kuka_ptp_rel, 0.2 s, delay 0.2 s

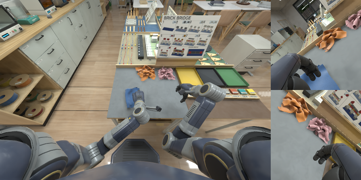R joints -7 16 36 119 9 -99 -26, 431 -303 124, 0 1 -100, 100 0 0, 70, tips 15 4 124, 24 89 125, 6 89 125, -10 40 66, -21 39 60. L joints -35 7 -20 98 -48 -71 60, 448 -35 59, 39 2 -92, -92 -5 -39, 32, tips 15 -23 124, 23 -70 125, 6 -70 125, -10 -40 66, -21 -39 59. Torso joints 534. Base. Head 0 54. Camera 105 -1 645, 58 0 -81, 0 -100 0

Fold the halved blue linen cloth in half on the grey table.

R: GRIP(69.5)
L: PTP_REL {A1 -0.19, A2 -0.18, A3 -0.19, A4 0.12, A5 -0.41, A6 -0.40, A7 0.49}
L: GRIP(32.5)
